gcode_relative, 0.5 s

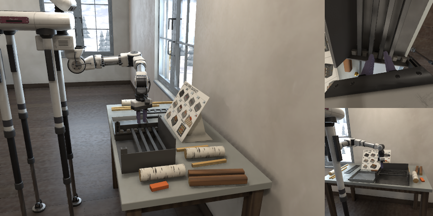R 581 -375 894, 0 0 -100, -92 -39 0, 28. Base. Camera 348 -1700 1424, 24 92 -32, 97 -25 2

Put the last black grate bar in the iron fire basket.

G91 G1 X41.1 Y113.9 Z-13.2 A-0.1 B-0.4 C20.3 S27.7
